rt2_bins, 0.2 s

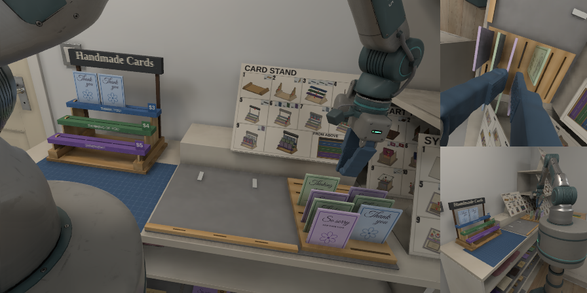R 188 -616 195, 6 -1 -100, 93 -36 6, 11. Base. Camera -216 -193 478, 86 -25 -45, -24 -97 8

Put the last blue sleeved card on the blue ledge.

0 103 103 121 128 128 128 224 128 128 128
